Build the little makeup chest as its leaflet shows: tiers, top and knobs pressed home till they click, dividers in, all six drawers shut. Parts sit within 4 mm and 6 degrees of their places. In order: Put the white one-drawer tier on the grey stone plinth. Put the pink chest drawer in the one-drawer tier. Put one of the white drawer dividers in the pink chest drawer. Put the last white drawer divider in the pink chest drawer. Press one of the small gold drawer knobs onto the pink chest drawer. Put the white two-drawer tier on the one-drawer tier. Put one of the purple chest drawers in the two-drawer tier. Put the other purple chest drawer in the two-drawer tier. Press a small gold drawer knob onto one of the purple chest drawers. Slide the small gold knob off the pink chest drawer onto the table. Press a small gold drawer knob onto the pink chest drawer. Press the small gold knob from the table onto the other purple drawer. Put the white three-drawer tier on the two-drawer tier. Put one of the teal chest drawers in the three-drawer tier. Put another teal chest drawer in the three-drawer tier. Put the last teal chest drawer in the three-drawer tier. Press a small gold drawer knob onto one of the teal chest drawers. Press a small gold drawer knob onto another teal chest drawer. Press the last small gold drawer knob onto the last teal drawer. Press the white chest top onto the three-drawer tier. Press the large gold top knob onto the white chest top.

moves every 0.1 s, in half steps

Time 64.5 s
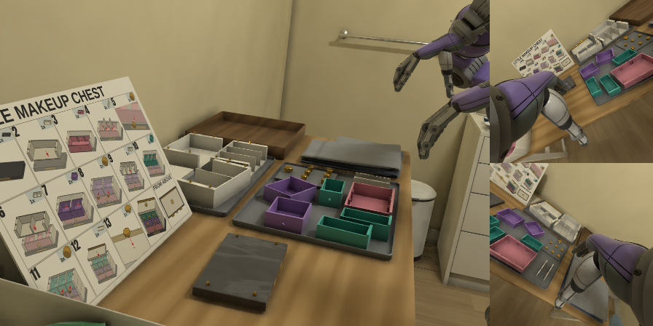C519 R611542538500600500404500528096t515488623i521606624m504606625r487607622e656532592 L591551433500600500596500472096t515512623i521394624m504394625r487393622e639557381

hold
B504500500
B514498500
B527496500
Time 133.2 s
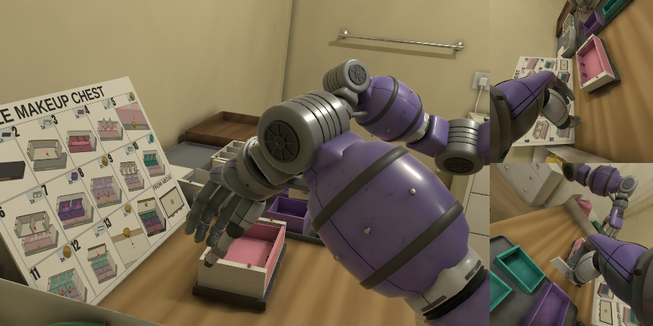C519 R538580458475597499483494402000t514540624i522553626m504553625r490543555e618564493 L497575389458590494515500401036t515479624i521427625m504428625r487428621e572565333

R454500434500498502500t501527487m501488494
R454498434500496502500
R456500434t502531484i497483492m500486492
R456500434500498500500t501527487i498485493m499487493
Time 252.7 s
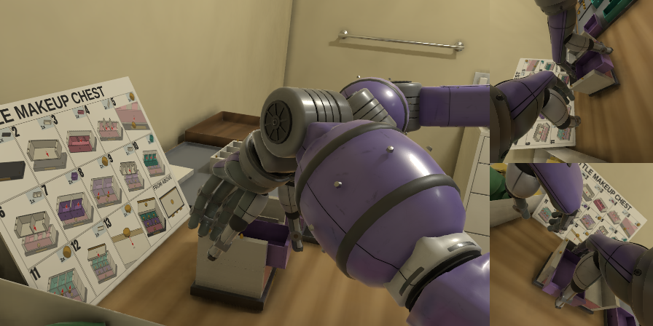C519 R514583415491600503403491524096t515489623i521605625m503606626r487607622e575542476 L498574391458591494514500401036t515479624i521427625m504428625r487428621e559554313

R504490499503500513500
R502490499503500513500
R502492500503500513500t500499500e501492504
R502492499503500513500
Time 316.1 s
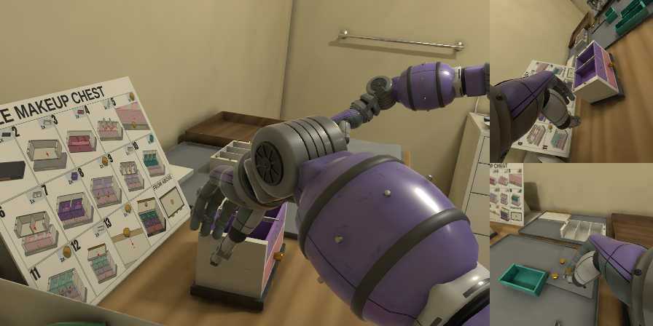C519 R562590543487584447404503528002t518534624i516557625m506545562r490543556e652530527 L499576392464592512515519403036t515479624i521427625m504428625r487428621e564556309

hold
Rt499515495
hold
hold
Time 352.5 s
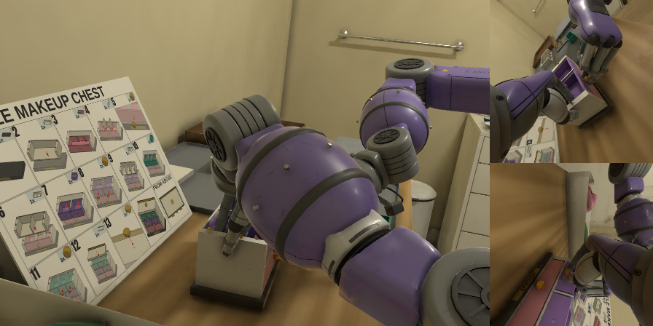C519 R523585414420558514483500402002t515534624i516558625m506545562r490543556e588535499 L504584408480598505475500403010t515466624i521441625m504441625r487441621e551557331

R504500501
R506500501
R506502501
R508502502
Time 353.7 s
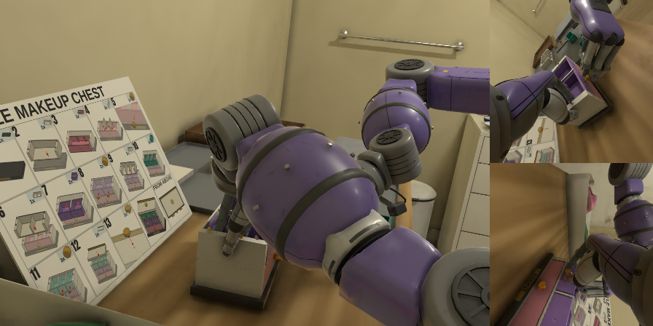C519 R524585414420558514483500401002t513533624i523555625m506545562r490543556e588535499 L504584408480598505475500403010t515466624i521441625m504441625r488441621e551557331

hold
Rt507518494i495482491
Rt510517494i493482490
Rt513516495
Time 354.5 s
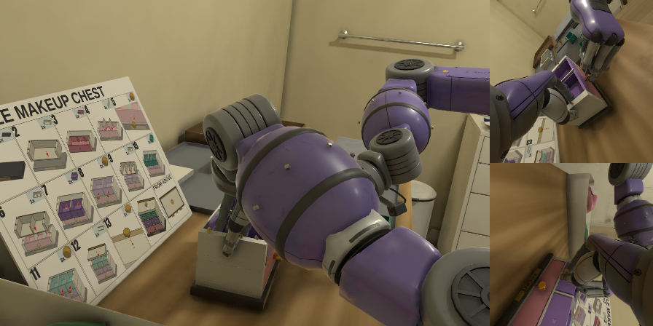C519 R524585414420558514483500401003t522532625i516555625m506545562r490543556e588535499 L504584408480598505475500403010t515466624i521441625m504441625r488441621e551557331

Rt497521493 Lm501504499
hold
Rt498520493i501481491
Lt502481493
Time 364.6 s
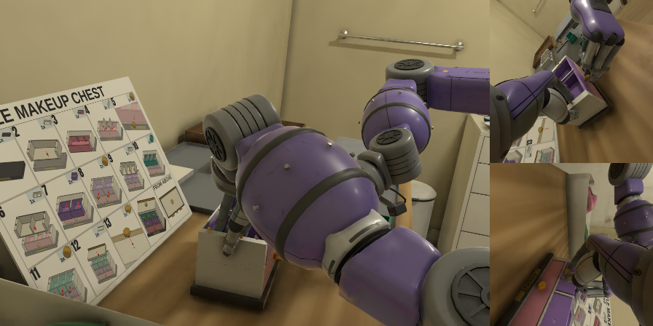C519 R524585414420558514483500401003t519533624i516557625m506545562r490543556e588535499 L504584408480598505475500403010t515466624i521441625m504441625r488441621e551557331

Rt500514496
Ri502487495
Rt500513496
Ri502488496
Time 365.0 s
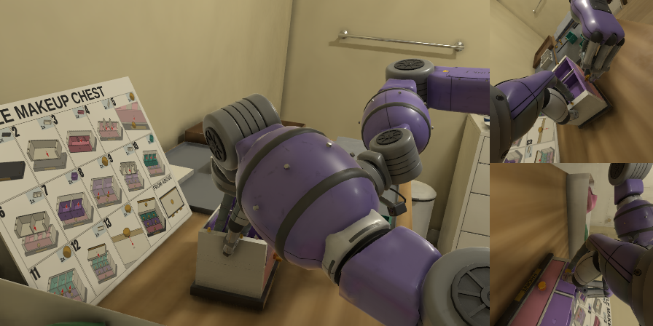C519 R524585414420558514483500401003t518533624i516557625m506545562r490543556e588535499 L504584408480598505475500403010t515466624i521441625m504441625r488441621e551557331

Rt500513496
Rt499514496
hold
hold
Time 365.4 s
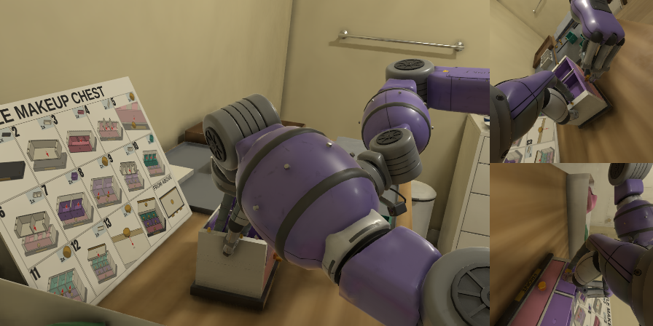C519 R524585414420558514483500401003t518533624i516557626m506545562r490543556e588535499 L504584408480598505475500403010t515466624i521441625m504441625r488441621e551557331

hold
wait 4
Rt499512496i502487495
hold
hold
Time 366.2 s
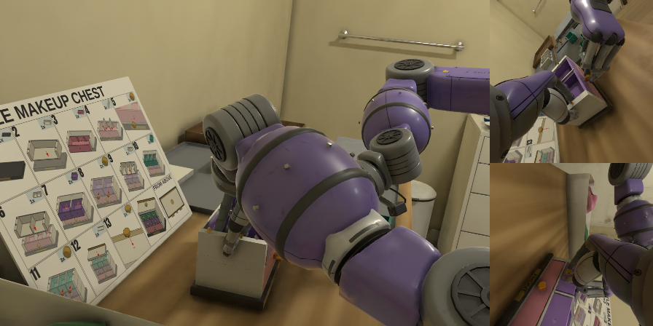C519 R524585414420558514483500401003t517533624i516557625m506545562r490543556e588535499 L504584408480598505475500403010t515466624i521441625m504441625r488441621e551557331

hold
hold
hold
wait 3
Rt498513496
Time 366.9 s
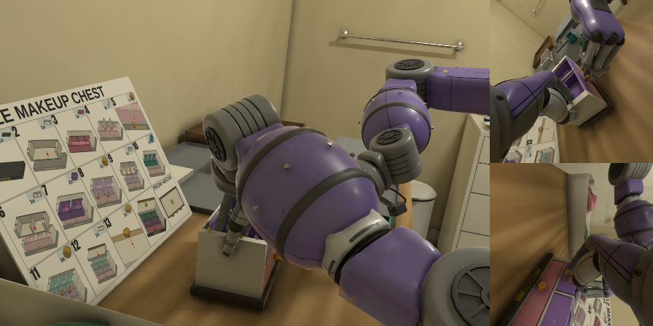C519 R524585414420558514483500401003t517533624i516557625m506545562r490543556e588535499 L504584408480598505475500403010t515466624i521441625m504441625r488441621e551557331

hold
hold
hold
hold
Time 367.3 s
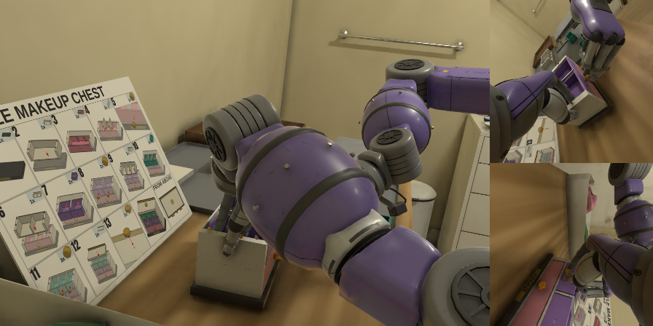C519 R524585414420558514483500401003t515533624i516557625m506545562r490543556e588535499 L504584408480598505475500403010t515466624i521441625m504441625r488441621e551557331

hold
hold
hold
hold
hold
hold
hold
Li499506497
hold
Lm501505499
hold
Li500506498
hold
hold
hold
hold
hold
hold
Lt503480492
hold
Lm500505497
hold
hold
Lm500505498
hold
hold
hold
Lt503480493
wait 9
Rt501513496
hold
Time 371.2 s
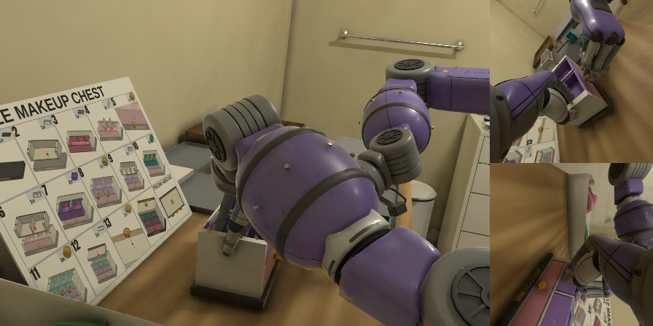C519 R524585414420558514483500401003t515533624i516557625m506545562r490543556e588535499 L504584408480598505475500403010t515466624i521441625m505441625r488441621e551557331

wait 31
Li499506499
hold
hold
Li500506498
hold
hold
hold
hold
hold
hold
hold
hold
hold
hold
hold
hold
hold
hold
hold
hold
hold
Rt499514496i502488496
hold
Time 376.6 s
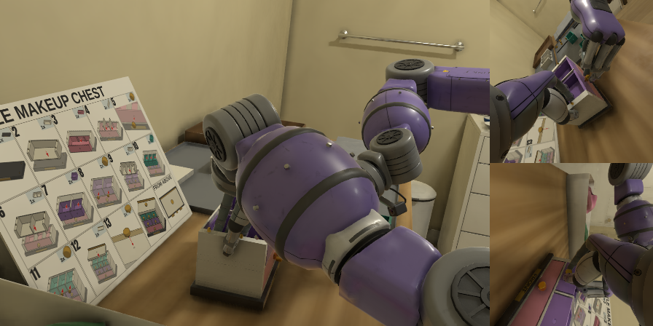C519 R524585414420558514483500401003t515533624i516557625m506545562r490543556e588535499 L504584408480598505475500403010t515466624i521441625m505441625r488441621e551557331

hold
hold
hold
hold
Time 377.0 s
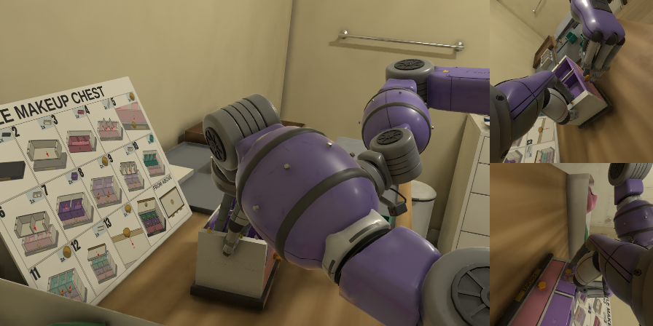C519 R524585414420558514483500401003t514534624i516558626m506545562r490543556e588535499 L504584408480598505475500403010t515466624i521441625m505441625r488441621e551557331

hold
hold
Rt501513496
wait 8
Rt502513496
hold
hold
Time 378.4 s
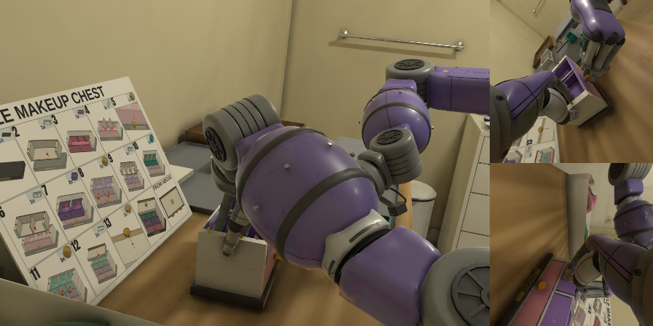C519 R524585414420558514483500401003t515533624i516557626m506545562r490543556e588535499 L504584408480598505475500403010t515466624i521441625m505441625r488441621e551557331

Lm499505498
hold
hold
Lm501504498
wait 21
Li499507497
hold
hold
Li500506498m500504499
hold
hold
hold
hold
hold
hold
hold
hold
Lm500505498
hold
hold
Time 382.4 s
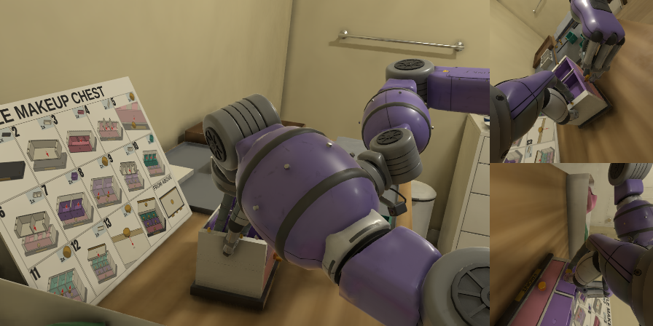C519 R524585414420558514483500401003t515533624i516557626m506545562r490543556e588535499 L504584408480598505475500403010t515466624i521441625m504441625r488441621e551557331

Rt503513496
hold
hold
hold
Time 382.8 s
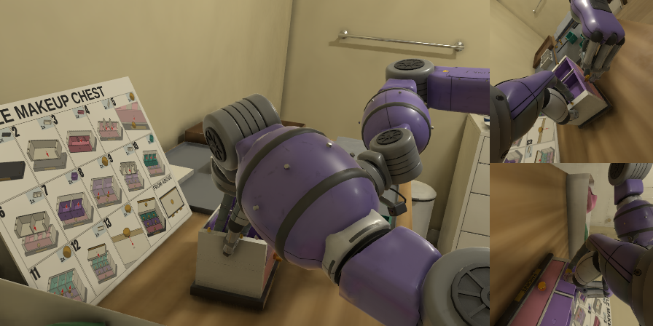C519 R524585414420558514483500401003t516533624i516558626m506545562r490543556e588535499 L504584408480598505475500403010t515466624i521441625m504441625r488441621e551557331

hold
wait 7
Rt500513496
hold
hold
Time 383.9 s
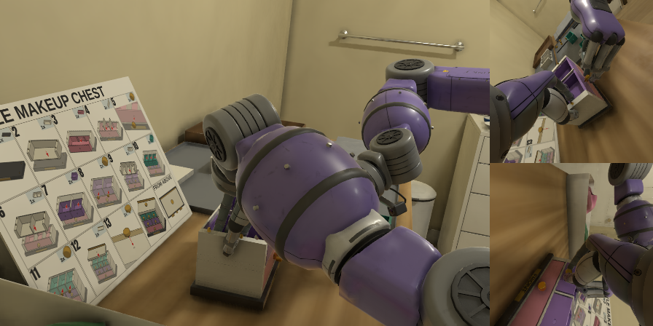C519 R524585414420558514483500401003t515533624i516558626m506545562r490543556e588535499 L504584408480598505475500403010t515466624i521441625m504441625r488441621e551557331

hold
hold
Lt502480492
hold
hold
hold
hold
hold
hold
hold
hold
hold
hold
hold
hold
hold
hold
hold
hold
hold
hold
hold
hold
hold
hold
hold
hold
hold
hold
hold
Lm500505497
hold
hold
hold
hold
hold
hold
Lm501505498
hold
hold
hold
Lt502481493
hold
hold
hold
hold
hold
hold
hold
hold
Lt503480493
Lm500505498
hold
hold
hold
hold
hold
hold
hold
hold
hold
Lr501504498
hold
hold
Lr500503499
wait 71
R498500501
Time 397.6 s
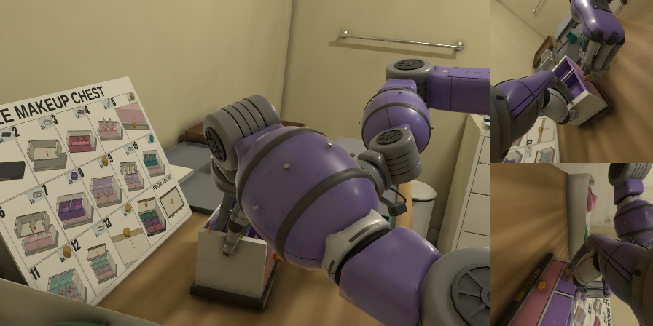C519 R524585414420558514483500401003t515534624i516558626m506545562r490543556e588535499 L504584408480598505475500403010t515466624i521441625m504441625r488441621e551557331

hold
R496498501
R493498503
hold
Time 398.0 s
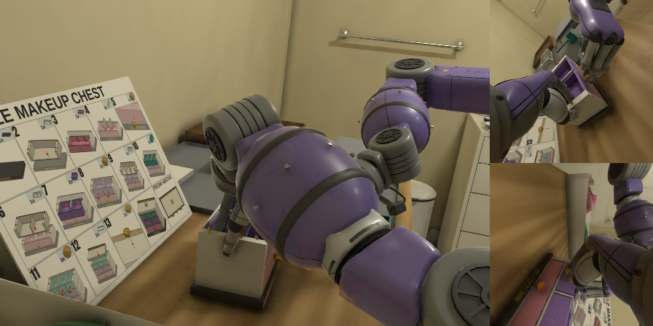C519 R524585414420559514483500401003t515534624i516558626m506545562r490543556e588535499 L504584408480598505475500403010t515466624i521441625m504441625r488441621e551557331

R493500504
R491500504
hold
R491500504 Lt502480492
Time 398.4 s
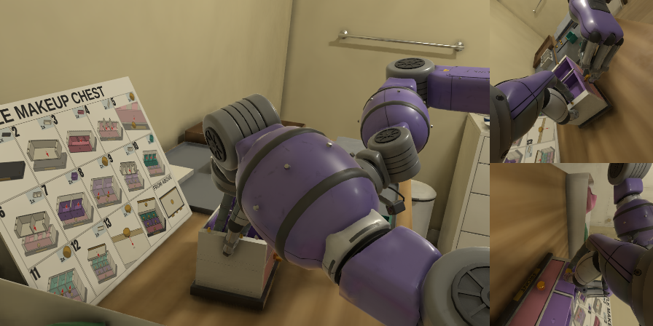C519 R523585414420559514483500401003t516534624i516558626m506545562r490543556e588535499 L504584408479598505475500403010t516466624i521441625m504441625r488441621e551557331

hold
R491500504 Lm500505499
hold
Lm500505498
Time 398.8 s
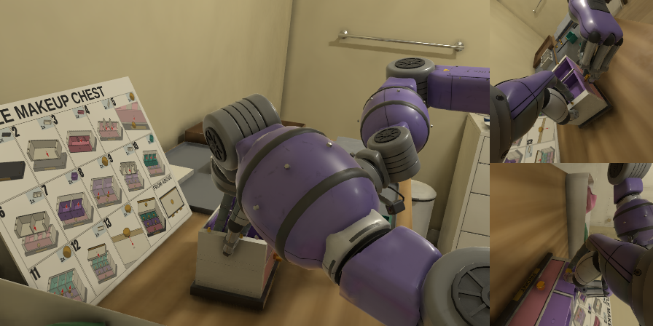C519 R523585414420559514483500401003t516534624i516558626m506545562r490543556e588535499 L504584408479598505475500403010t516466624i521441625m504441625r488441621e551557331

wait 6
Lt501480493
hold
hold
hold
Rt498512496i502487495
hold
hold
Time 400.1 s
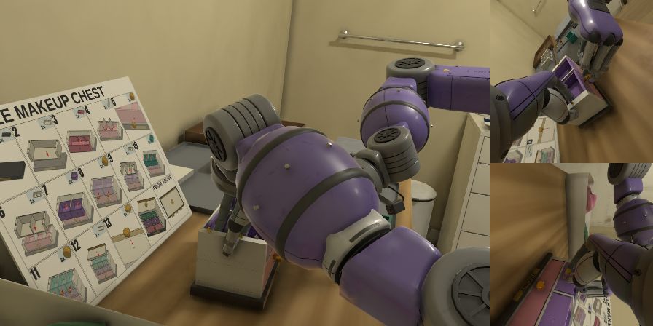C519 R523585414420559514483500401003t516533624i516557625m506545562r490543556e588535499 L504584408479598505475500403010t515466624i521441625m504441625r488441621e551557331

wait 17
Lr500503499
hold
hold
hold
hold
hold
hold
hold
Lt501480492
hold
hold
Lm501506498
hold
hold
Lm500506497
hold
hold
hold
hold
hold
hold
hold
hold
hold
hold
hold
hold
Lt500481493
hold
hold
hold
hold
hold
hold
hold
hold
hold
hold
hold
hold
Rt497513496
hold
hold
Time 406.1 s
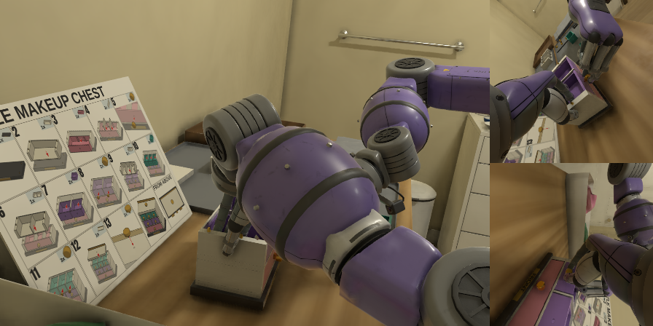C519 R523585414420559514483500401003t515534624i516557625m506545562r490543556e588535499 L504584408479598505475500403010t515466624i521441625m504441625r487441621e551557331

R495500503
R497500503
R500500502
R502500500t500512496
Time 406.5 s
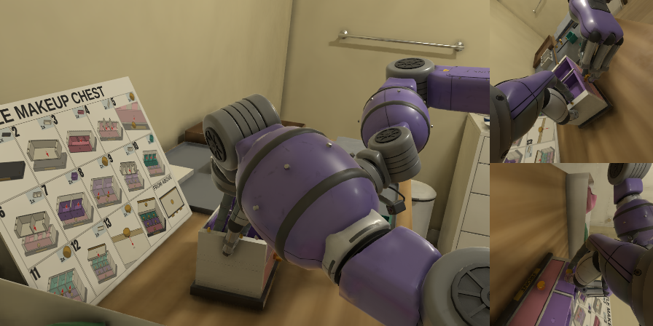C519 R523585414420559514483500401003t513533624i516557625m506545562r490543556e588535499 L504584408480598505475500403010t515466624i521441625m504441625r487441621e551557331

R502500499
R504500499t503513496 Lr501503499
R504500499
hold
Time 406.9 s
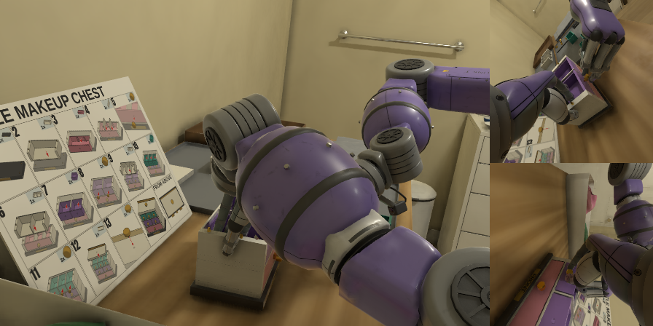C519 R524585414420558514483500402003t512533624i516557625m506545562r490543556e588535499 L504584408480598505475500403010t515466624i521441625m504441625r488441621e551557331

hold
hold
hold
Rt504513496
hold
